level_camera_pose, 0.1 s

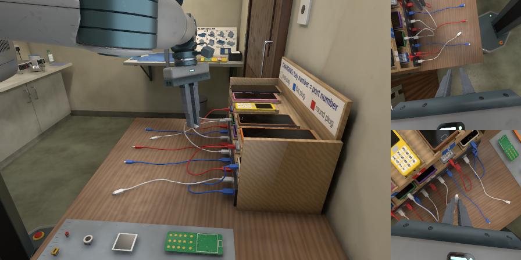R -7 297 642, 11 98 -14, -78 0 -63, 11. L -92 207 945, -2 98 -21, -100 0 8, 24. Camera 416, 0 45 89, 100 0 0
R498574411511598486422500437011 L477552486498598479400500508024

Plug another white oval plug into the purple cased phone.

R503575411514598489437500422000
